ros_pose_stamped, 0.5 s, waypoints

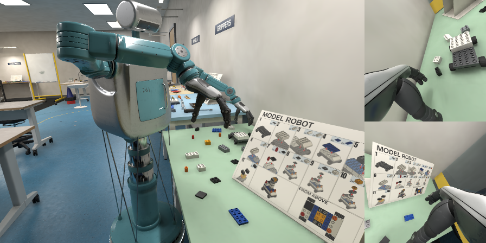R 543 -198 280, 0 0 -100, 100 0 0, 96, tips 15 -12 123, 21 106 124, 4 106 125. L 419 550 67, 0 0 -100, -99 16 0, 81, tips 15 1 124, 24 -95 126, 7 -95 125. Base. Camera 827 -773 458, -54 80 -27, 83 55 -4
right_pose: {position: {x: 0.5434, y: -0.1979, z: 0.2801}, orientation: {x: -0.707, y: -0.707, z: 0.000, w: 0.000}}
right_gripper: {position: 0.0960}
right_thumb: {thumb_x: 0.0150, thumb_y: -0.0120, thumb_z: 0.1231}
right_index: {index_x: 0.0212, index_y: 0.1056, index_z: 0.1243}
right_middle: {middle_x: 0.0040, middle_y: 0.1063, middle_z: 0.1253}
left_pose: {position: {x: 0.4191, y: 0.5498, z: 0.0666}, orientation: {x: -0.650, y: 0.760, z: 0.001, w: 0.002}}
left_gripper: {position: 0.0813}
left_thumb: {thumb_x: 0.0150, thumb_y: 0.0013, thumb_z: 0.1243}
left_index: {index_x: 0.0239, index_y: -0.0949, index_z: 0.1256}
left_middle: {middle_x: 0.0069, middle_y: -0.0952, middle_z: 0.1249}
base: {forward: 0.0000, left: 0.0000, turn_left: 0.000}

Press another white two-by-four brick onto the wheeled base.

left_pose: {position: {x: 0.3250, y: 0.5789, z: 0.0463}, orientation: {x: -0.476, y: 0.880, z: 0.001, w: 0.000}}
left_gripper: {position: 0.0814}
left_thumb: {thumb_x: 0.0150, thumb_y: 0.0015, thumb_z: 0.1250}
left_index: {index_x: 0.0239, index_y: -0.0955, index_z: 0.1255}
left_middle: {middle_x: 0.0069, middle_y: -0.0955, middle_z: 0.1248}
